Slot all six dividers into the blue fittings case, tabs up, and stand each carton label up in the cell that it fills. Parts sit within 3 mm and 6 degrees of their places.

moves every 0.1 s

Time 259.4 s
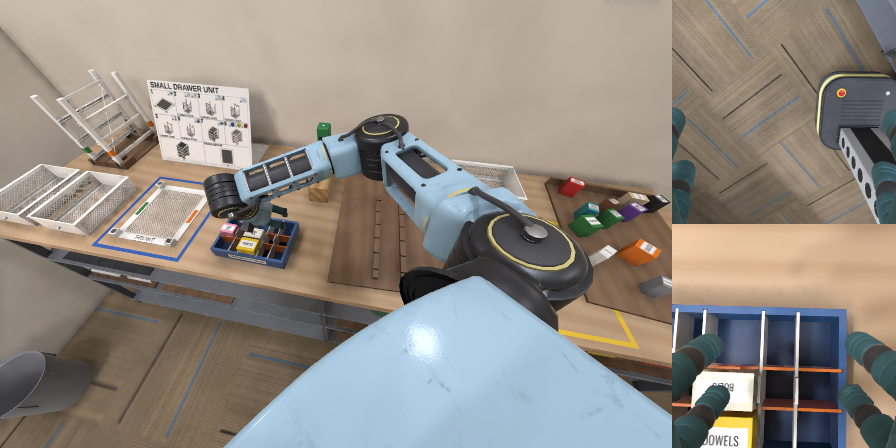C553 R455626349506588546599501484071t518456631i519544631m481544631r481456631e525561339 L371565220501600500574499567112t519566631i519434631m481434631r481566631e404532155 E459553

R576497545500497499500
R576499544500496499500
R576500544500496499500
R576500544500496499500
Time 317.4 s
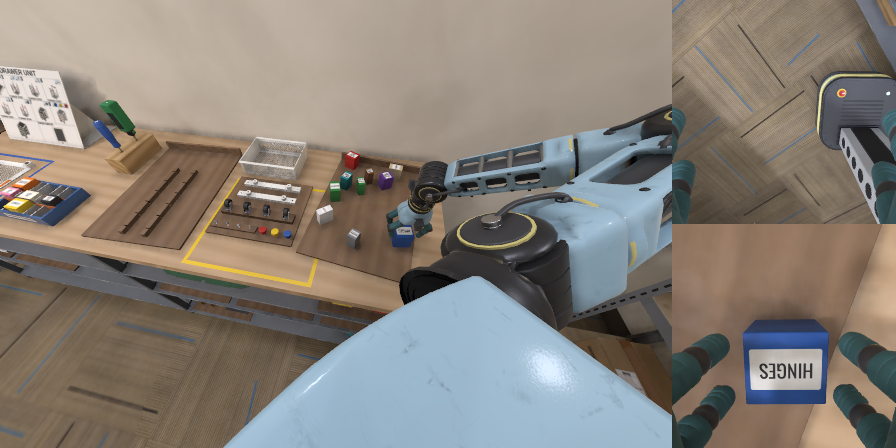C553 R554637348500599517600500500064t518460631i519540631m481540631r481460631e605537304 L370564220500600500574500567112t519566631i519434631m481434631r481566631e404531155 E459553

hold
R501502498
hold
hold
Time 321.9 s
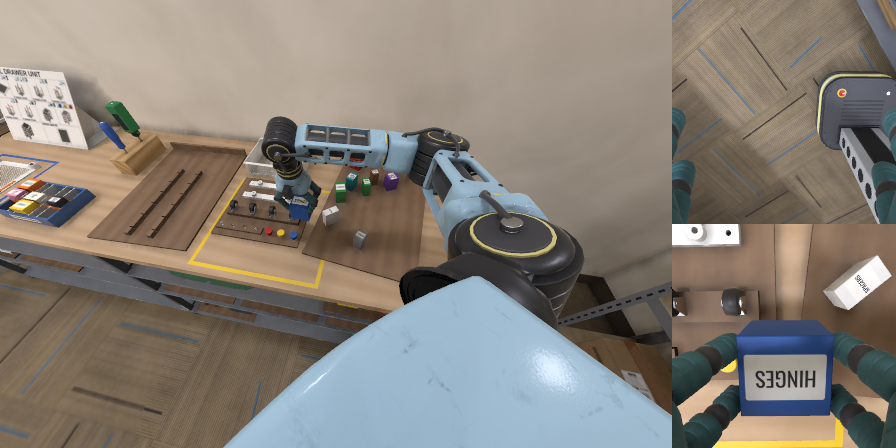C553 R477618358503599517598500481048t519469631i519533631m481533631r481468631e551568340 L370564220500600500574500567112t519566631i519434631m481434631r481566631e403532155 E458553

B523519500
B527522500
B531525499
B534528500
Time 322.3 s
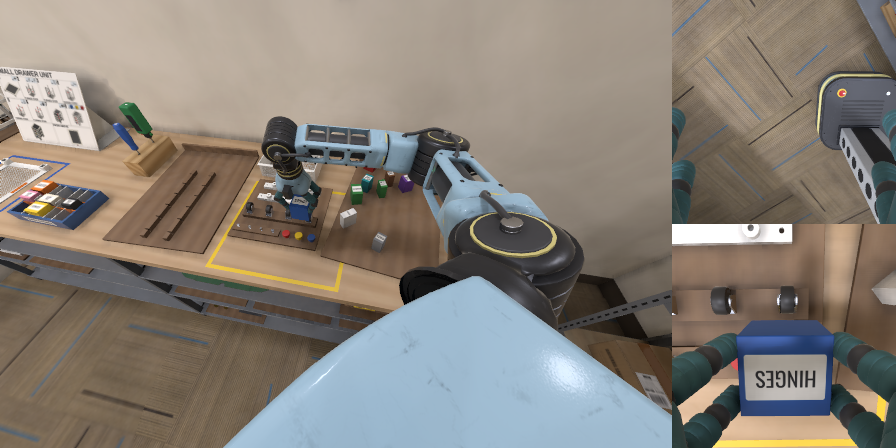C553 R478618358503599517598500481048t519469631i519533631m481533631r481468631e554568340 L370564220500600500574500567112t519566631i519434631m481434631r481566631e406532155 E459553

B538531500
B541533500
B544535500
B546538500
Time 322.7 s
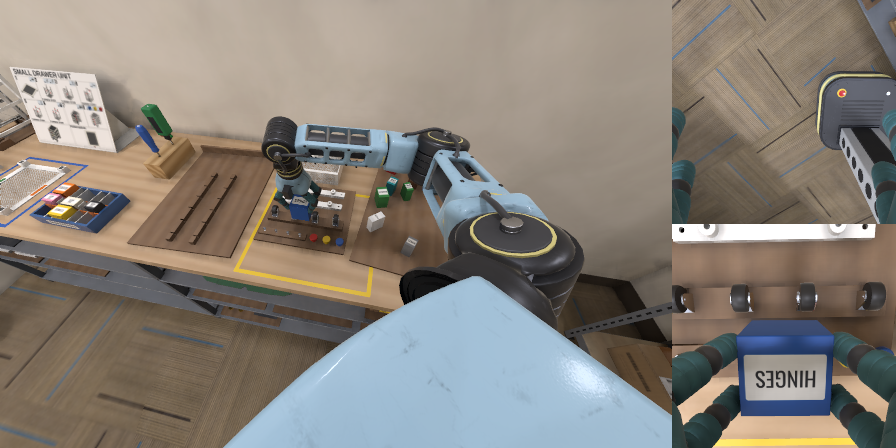C553 R478618358503599517598500481048t519469631i519533631m481533631r481468631e555568339 L370564220500600500574500567112t519566631i519434631m481434631r481566631e407532155 E459553

B549540499
B551541499
B553543500
B555545500
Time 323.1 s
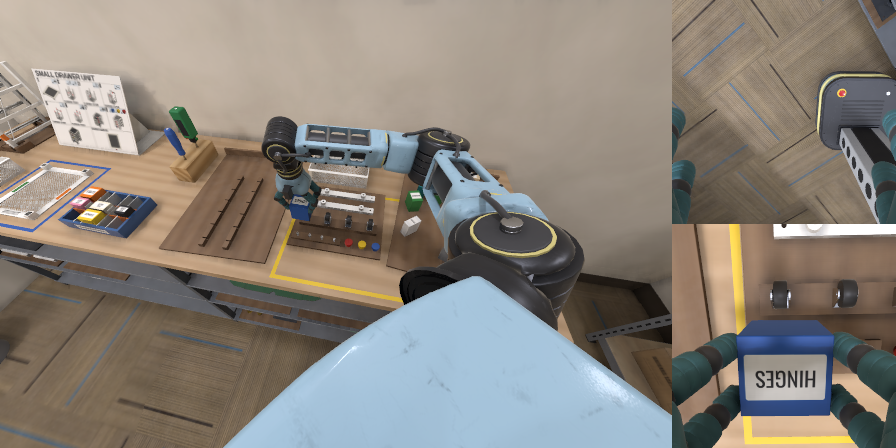C553 R478618357503599517598500481048t519469631i519533631m481533631r481468631e556568339 L370564220500600500574500567112t519566631i519434631m481434631r481566631e408532154 E459553

B557546500
B557546500
B558546500
B558547499
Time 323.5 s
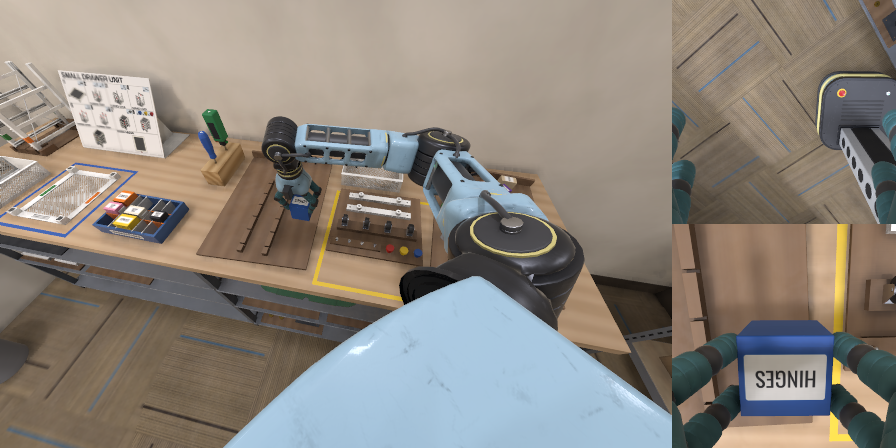C553 R478618357503598517598500481048t519469631i519533631m481533631r481468631e556568339 L370565220500600500574500567112t519566631i519434631m481434631r481566631e408532154 E459553

B558547499
B558547500
B557546500
B556546500
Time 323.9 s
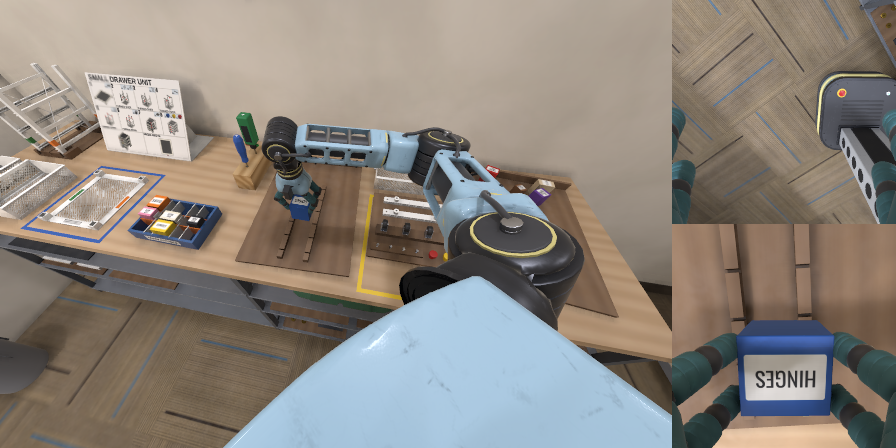C553 R478618357503598517598500481048t519469631i519533631m481533631r481468631e556568339 L370565220500600500574500567112t519566631i519434631m481434631r481566631e408532154 E459553

B555545500
B553543500
B551541499
B549540499
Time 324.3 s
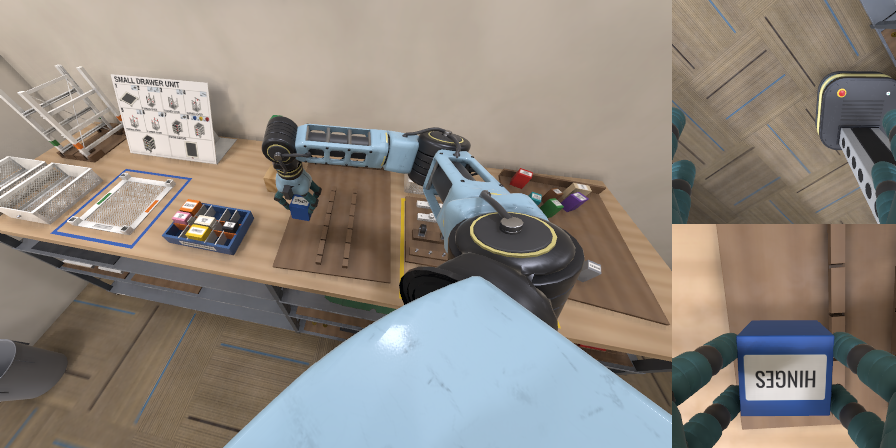C553 R478618357503598517598500481048t519469631i519533631m481533631r481468631e556568339 L370565220500600500574500567112t519566631i519434631m481434631r481566631e408532154 E459553

B547538500
B544536500
B541533500
B538530500
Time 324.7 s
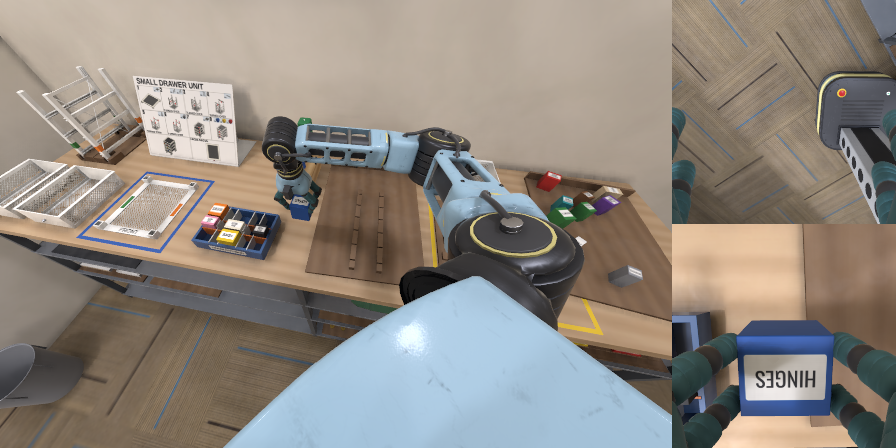C553 R478618357503598517598500481048t519469631i519533631m481533631r481468631e553568340 L371565220501600500574500567112t519566631i519434631m481434631r481566631e405532155 E459553

B534528500
B530525499
B527522500
B523518500
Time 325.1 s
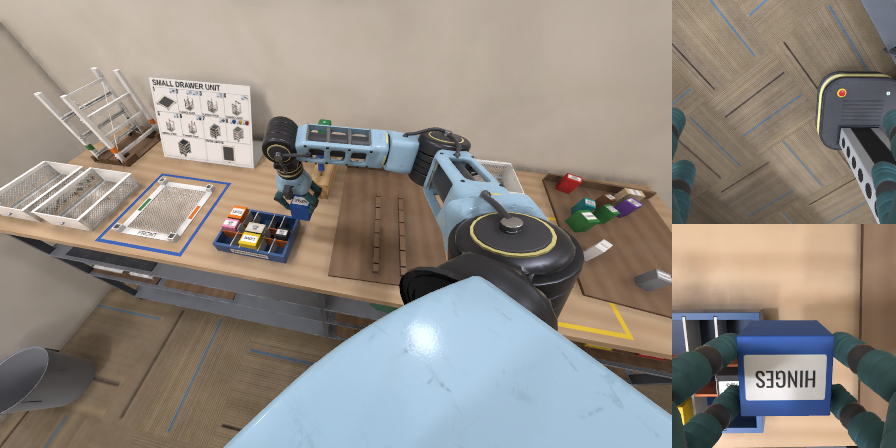C553 R478618357503598517598500481048t519469631i519533631m481533631r481468631e555568339 L371565220500600500574500567112t519566631i519434631m481434631r481566631e406532155 E459553

B519515500
B515512500
B511509500
B506505500
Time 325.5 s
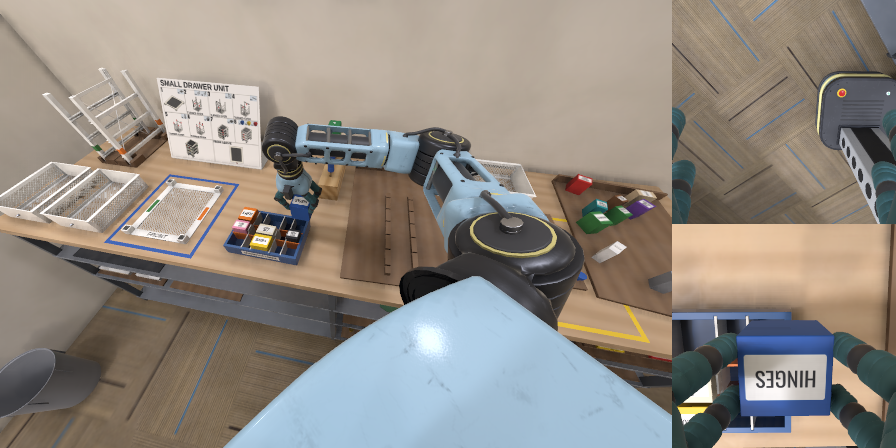C553 R478618357503598517598500481048t519469631i519533631m481533631r481468631e554568339 L371565220500600500574500567112t519566631i519434631m481434631r481566631e405532155 E459553

hold
Rt500515497i500474492m500474492
hold
hold
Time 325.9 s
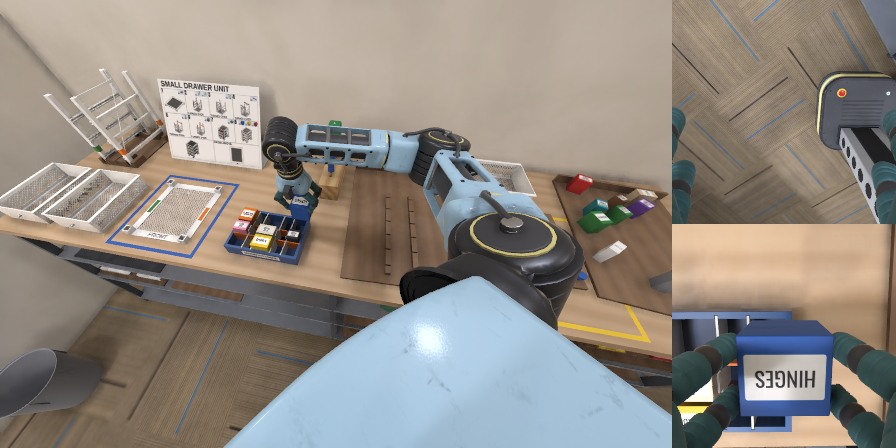C553 R478618357503598517598500481048t519469631i519533631m481532631r481468631e552568340 L370564220500600500574500567112t519566631i519434631m481434631r481566631e404532155 E459553

hold
hold
hold
hold
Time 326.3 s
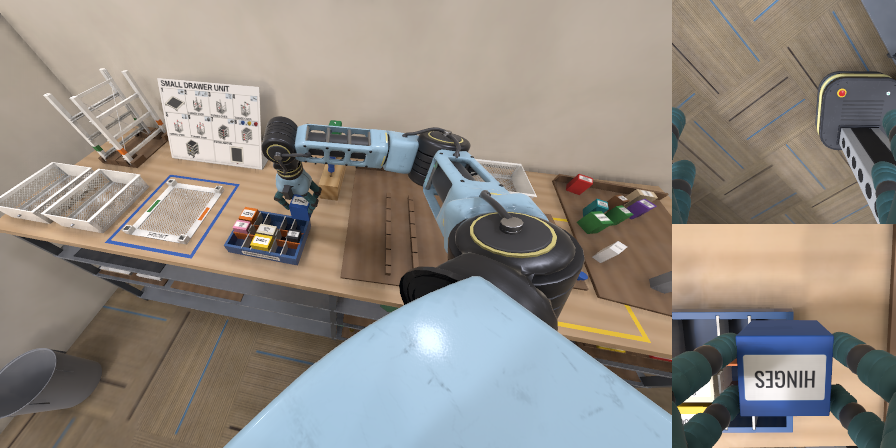C553 R478618357503598517598500481048t519469631i519533631m481532631r481468631e552568340 L370564220500600500574500567112t519566631i519434631m481434631r481566631e404532155 E459553

R492499501
R480498502
R463499505
R450500506
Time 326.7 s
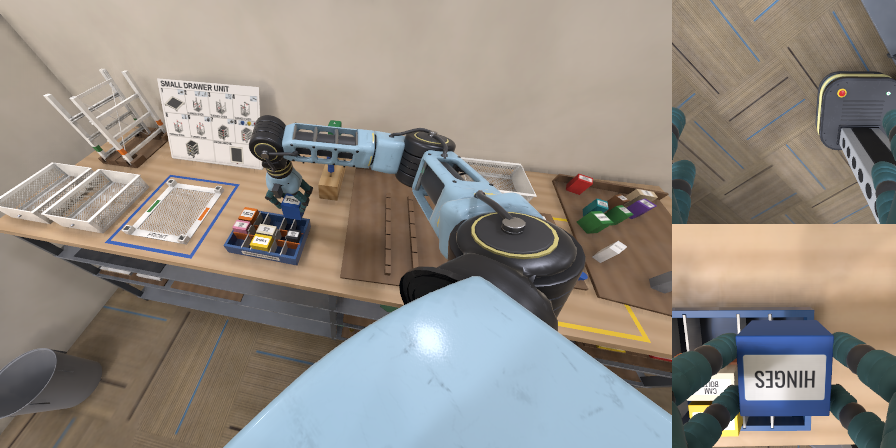C553 R470618359503599516598500481048t519469631i519533631m481532631r481468631e546568340 L370564220500600500574500567112t519566631i519434631m481434631r481566631e404532155 E459553

R444507507
R447514506
R462519504
R479520502
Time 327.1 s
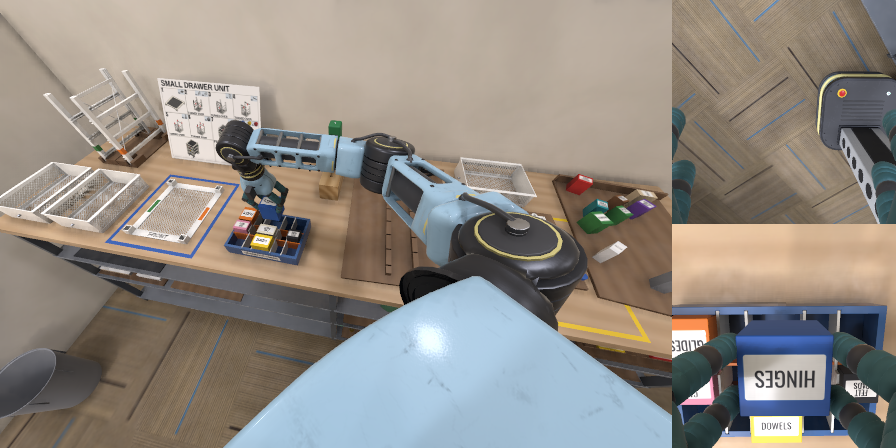C553 R455622360504599516598499481048t519469631i519533631m481532631r481468631e528570337 L371565220500600500574500567112t519566631i519434631m481434631r481566631e405532155 E459553

R493515501
hold
hold
hold
hold
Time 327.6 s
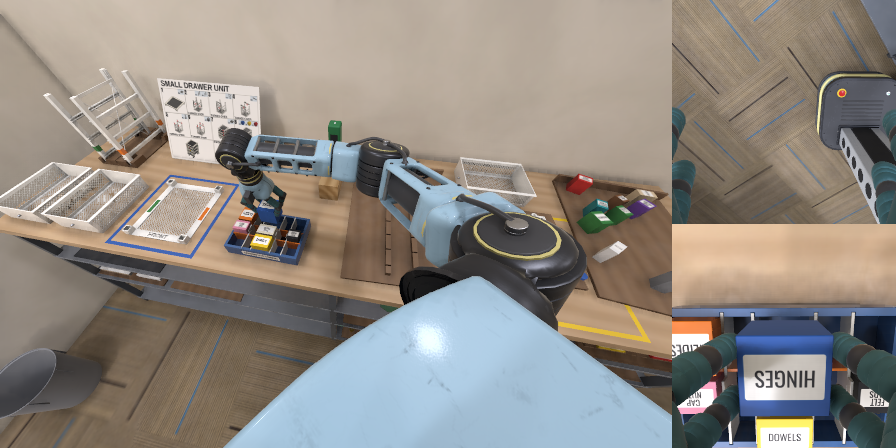C553 R452626361503599517598500481048t519469631i519533631m481532631r481468631e526571336 L370564220500600500574500567112t519566631i519434631m481434631r481566631e404532155 E459553

R501500499
R502502499
R502504499499500501500
R502506500
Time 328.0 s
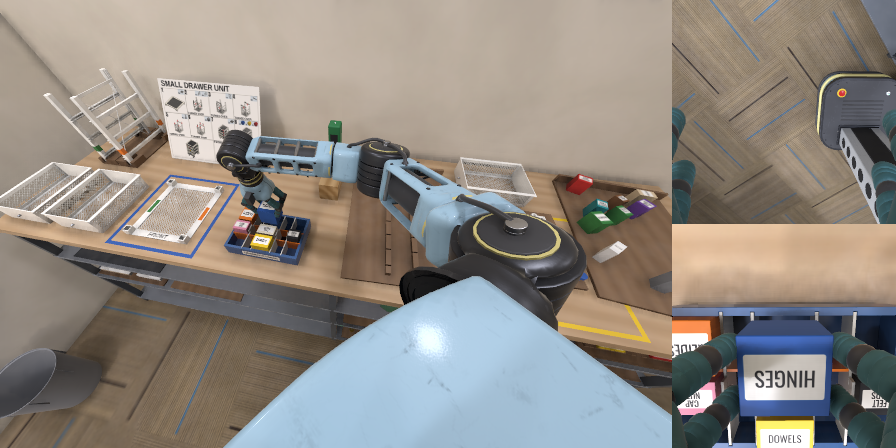C553 R452627361503599516598500481048t519469631i519533631m481532631r481468631e526571336 L370565220500600500574500567112t519566631i519434631m481434631r481566631e404532155 E459553

R501506500
R501507500500500500500
R501506499
R502506499
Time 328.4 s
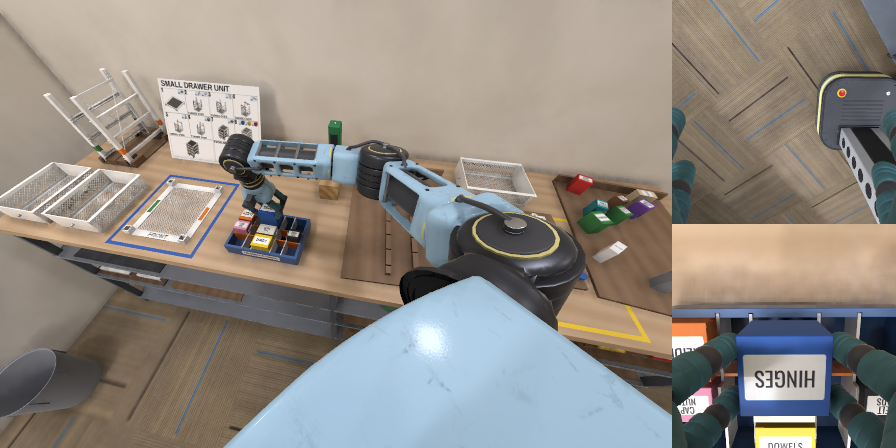C553 R452629361503599516598500481048t519469631i519533631m481532631r481468631e526572336 L370565220500600500574500567112t519566631i519434631m481434631r481566631e404532155 E459553

R502506499
R502507500
R501507500
R501506500
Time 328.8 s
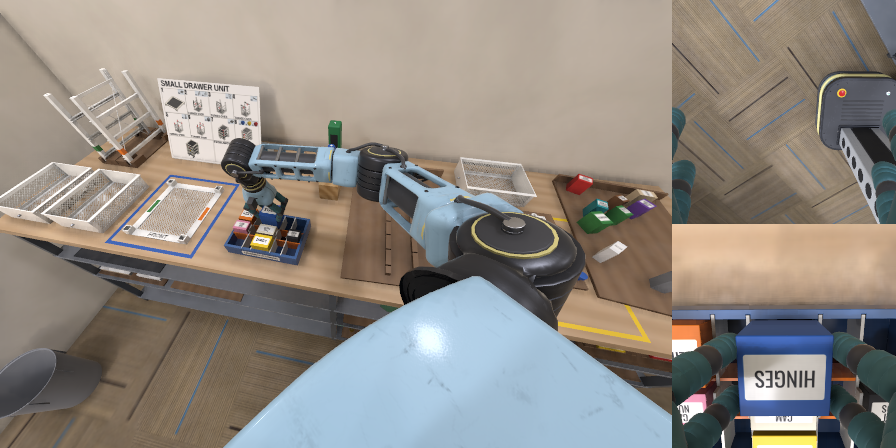C553 R452632361503599516598500481048t519469631i519533631m481532631r481468631e526573336 L370564220500600500574500567112t519566631i519434631m481434631r481566631e404532155 E459553

R501506499
R501506499
R501506499
R501506500
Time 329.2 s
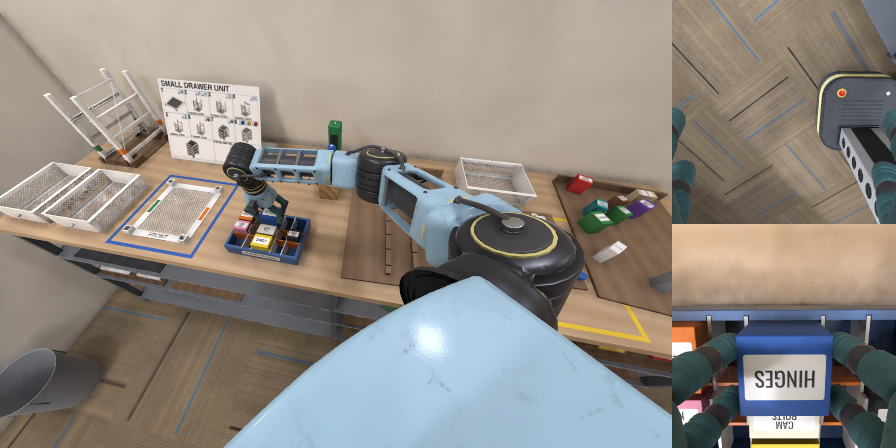C553 R452634361503599516598500481048t519469631i519533631m481532631r481468631e526574335 L370565220500600500574500567112t519566631i519434631m481434631r481566631e404532155 E459553

R502506500
R502507500
R502507499
R501506499
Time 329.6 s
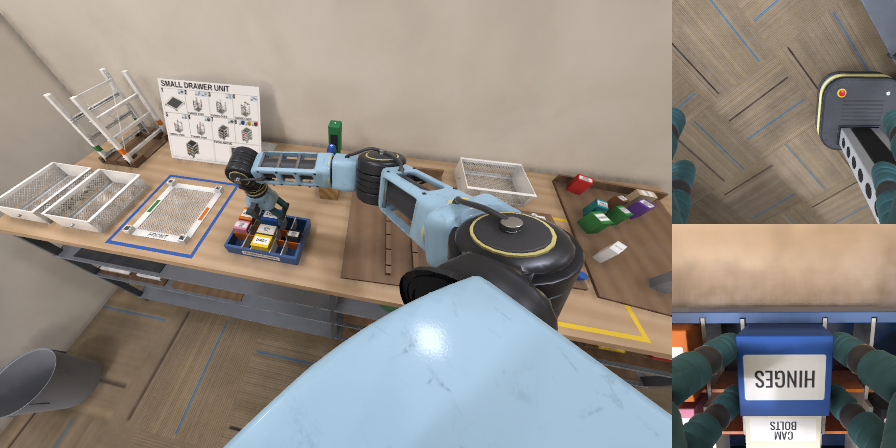C553 R452637361503599516598500481048t519469631i519533631m481532631r481468631e526575335 L370565220500600500574500567112t519566631i519434631m481434631r481566631e404532155 E459553

R501506500
R501506500
R501506500
R501506499
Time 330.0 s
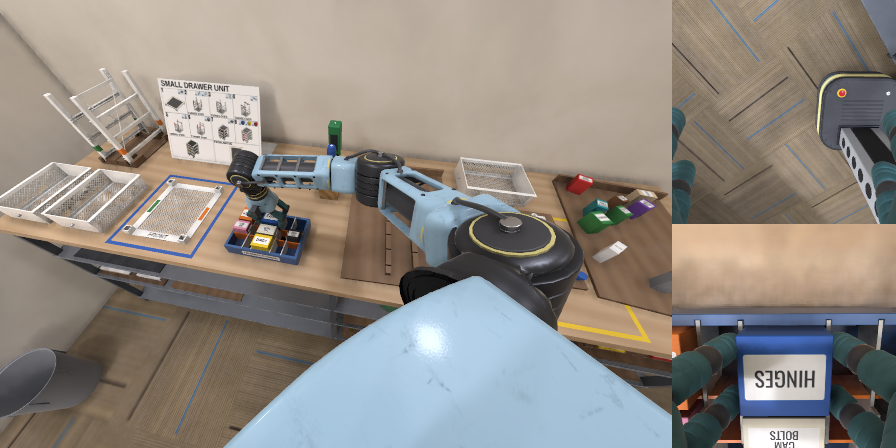C553 R452639361503599516598500481048t519469631i519533631m481532631r481468631e525576334 L370565220500600500574500567112t519566631i519434631m481434631r481566631e404532155 E459553

R502505500
R502504500
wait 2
Rt500513498i500477494m500477494r500523494
Rt500506499i500489498m500489498r500510498
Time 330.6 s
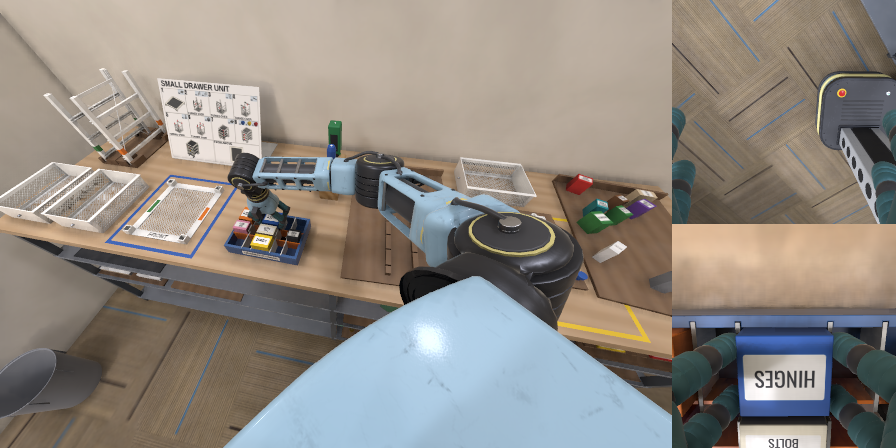C553 R452641361503599516598500481048t519468631i519533631m481532631r481468631e525576334 L370565220500600500574500567112t519566631i519434631m481434631r481566631e404532155 E459553

Rt500499500i500501500m500501500r500499500
Rt500498500i500503500m500503500r500498500
Rt500496500i500505500m500505500r500496500
Rt500489500i500511500m500511500r500489500
Rt500489500r500489500
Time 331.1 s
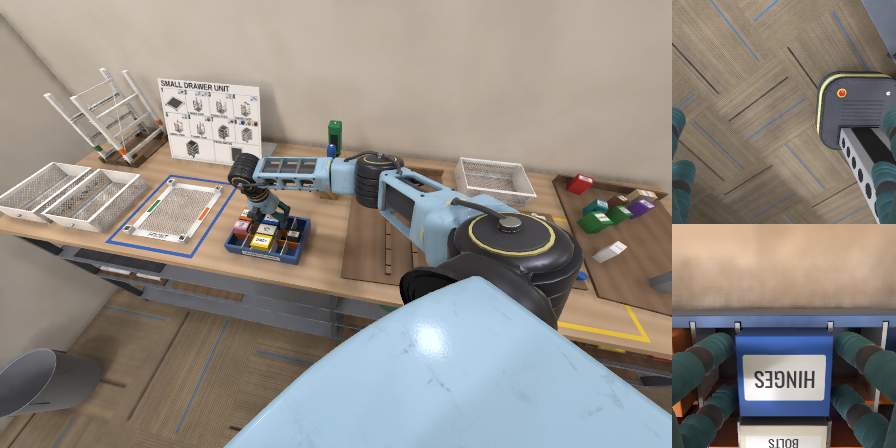C553 R452641361503599516598500481063t519460631i519540631m481540631r481461631e525576334 L370565220500600500574500567112t519566631i519434631m481434631r481566631e404532155 E459553

Rt500493500i500507500m500507500r500492500
Ri500502500r500497500
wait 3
R501499500
R501498499
R501497499
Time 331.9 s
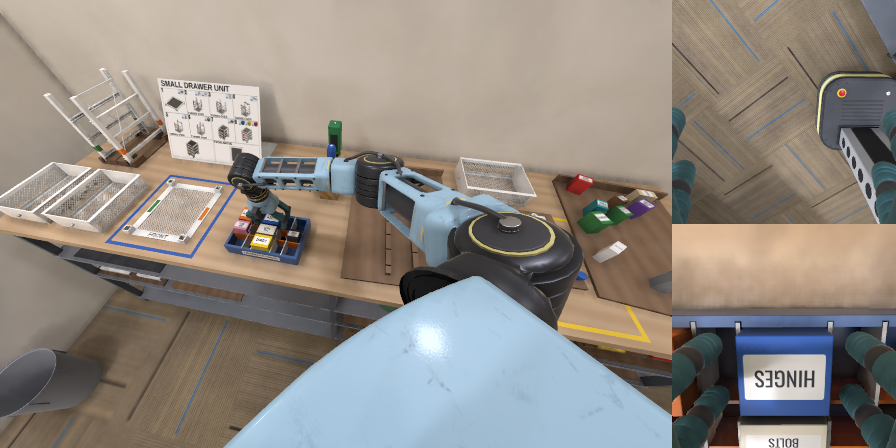C553 R452641361503599516598500481072t519456631i519544631m481544631r481456631e525576334 L370565220500600500574500567112t519566631i519434631m481434631r481566631e404532155 E459553

R501489500
R503479500
R517469501499499500500
R538464503499498500500
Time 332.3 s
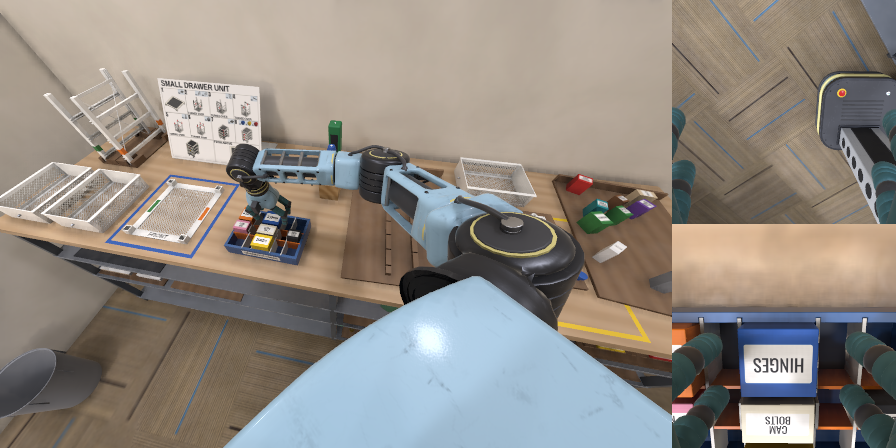C553 R454635361503599516598501481072t519456631i519544631m481544631r481456631e527574336 L370565220500600500574500567112t519566631i519434631m481434631r481566631e405532155 E459553

R560470505498497500500
R576480506498497500500
R584491506497497500500
R586496506497496499500
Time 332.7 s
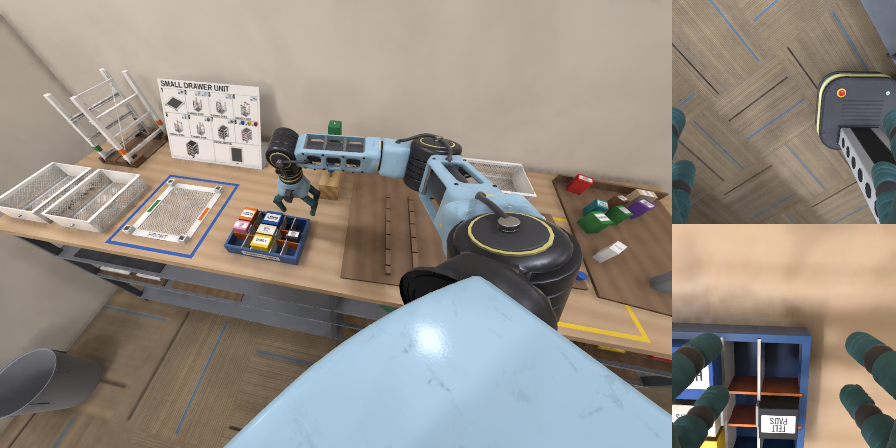C553 R479627363501599515599501485072t519456631i519544631m481544631r481456631e550570339 L370564220500600500574500567112t519566631i519434631m481434631r481566631e404532155 E459553

R586499506496496499500
R586500506497496499500
R586500506497497499500
R586500506497496499500
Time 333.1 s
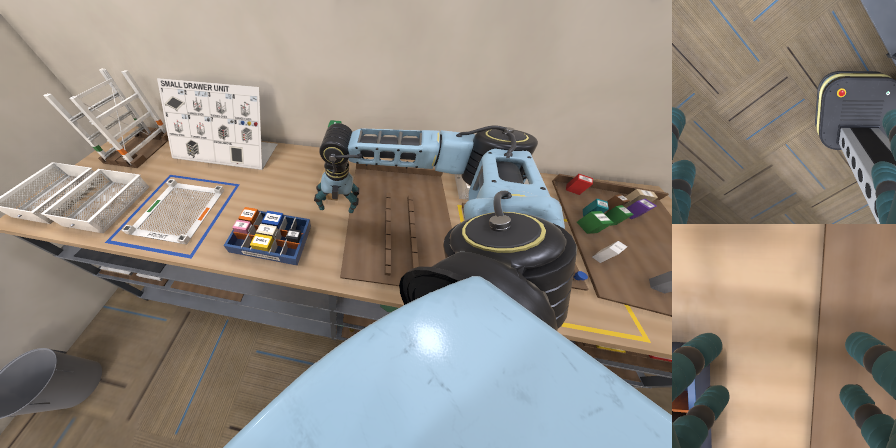C553 R504627365501599512599501489072t519456631i519544631m481544631r481456631e576563334 L370564220500600500574500567112t519566631i519434631m481434631r481566631e404532155 E459553

R586499506497496500500
R586499506497496500500
R586499506497497500500
R586499506497497499500
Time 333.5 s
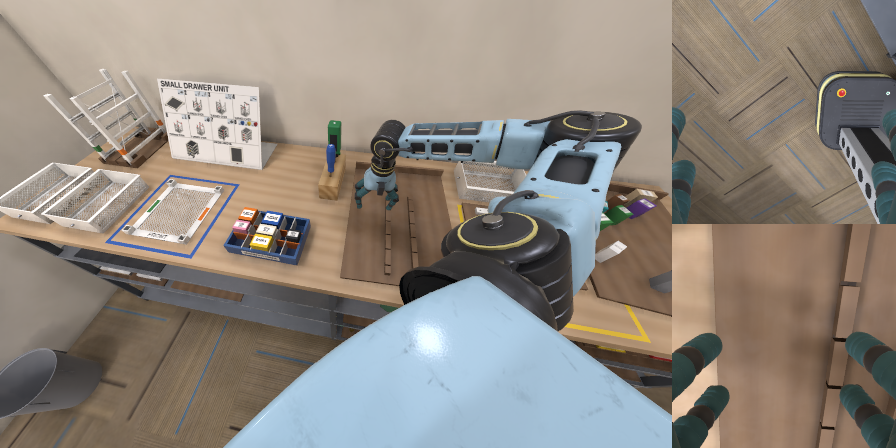C553 R536627368500600509600501494072t519456631i519544631m481544631r481456631e593550322 L370564220500600500574500567112t519566631i519434631m481434631r481566631e404532155 E459553

R586499506497497499500
R585499506498496500500e521475467
R585499505498496500500
R585499505498496500500
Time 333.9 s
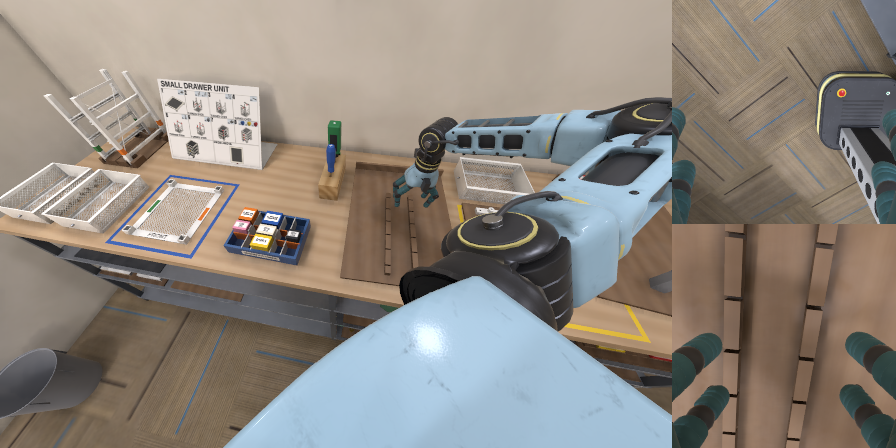C553 R561627370499600506600501498072t519456631i519544631m481544631r481456631e602540310 L370564220500600500574500567112t519566631i519434631m481434631r481566631e404532155 E459553

R585499505498496499500
R585499506498496499500
R584499506498496499500
R584499506498496499500
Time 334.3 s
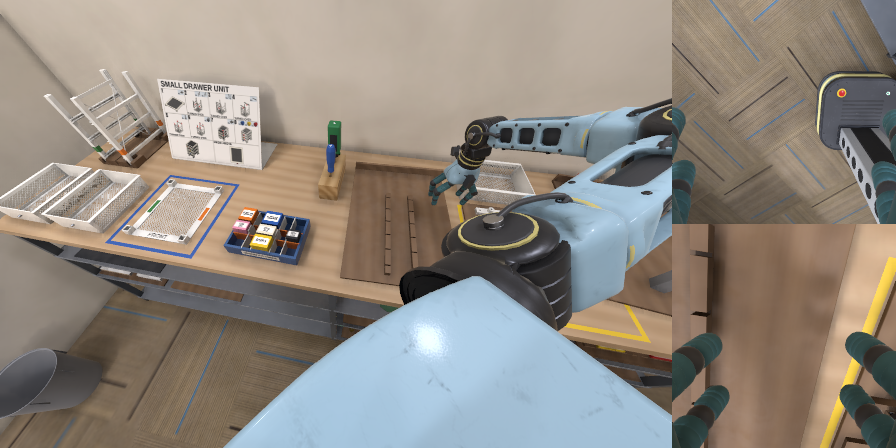C553 R593627373499600503600501503072t519456631i519544631m481544631r481456631e604537304 L370565220500600500574500567112t519566631i519434631m481434631r481566631e404532155 E459553

R583499505498496499500e502510501
R581500505498497499500e500516506
R568500504498497499500
R552500503
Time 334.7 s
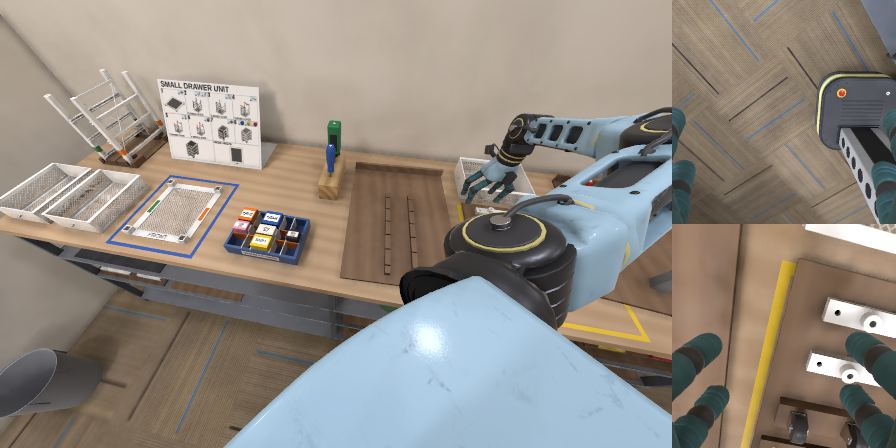C553 R619627375499600500600501507072t519456631i519544631m481544631r481456631e604541305 L370564220500600500574500567112t519566631i519434631m481434631r481566631e403532155 E459553

R532500502
hold
R505499500500499499500
hold
